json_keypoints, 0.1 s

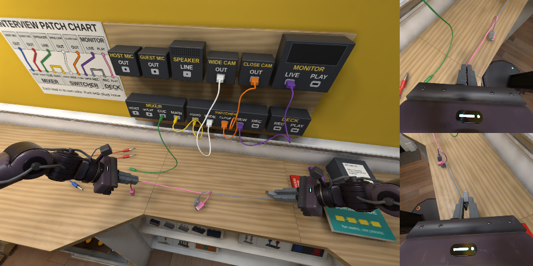R 398 -282 97, 35 65 -67, 88 -47 0, 11. L 459 210 126, 21 -63 -75, -95 -31 0, 2. Base. Head -2 44. Camera 136 -4 658, 72 -3 -70, -4 -100 0
{"right": {"points": [356.4, -360.9, 177.1, 384.9, -275.1, 96.7, 411.9, -289.6, 96.7]}, "left": {"points": [434.5, 286.1, 216.0, 449.0, 206.8, 126.5, 469.7, 213.5, 126.5]}, "base": [0.0, 0.0, 0.000], "head": [-0.042, 0.768]}

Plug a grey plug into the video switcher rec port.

{"right": {"points": [356.3, -361.1, 177.2, 389.5, -277.8, 96.8, 407.1, -287.3, 96.7]}, "left": {"points": [434.5, 286.5, 215.8, 449.9, 207.6, 126.2, 468.9, 213.8, 126.2]}}
